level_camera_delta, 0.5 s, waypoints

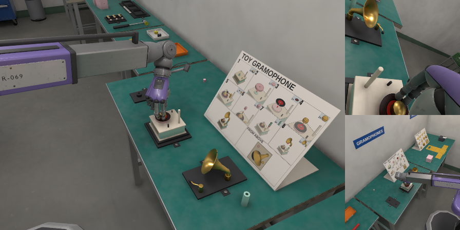R -42 607 782, 0 100 1, -24 1 -97, 28, tips 15 26 122, 24 69 123, 6 69 123, -8 29 72, -18 31 63. Base. Camera 692, 0 62 79, 100 1 0

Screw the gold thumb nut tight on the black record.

R499500499499361500501t500500500i500501500m500500500r500502506l500501506 B500500500
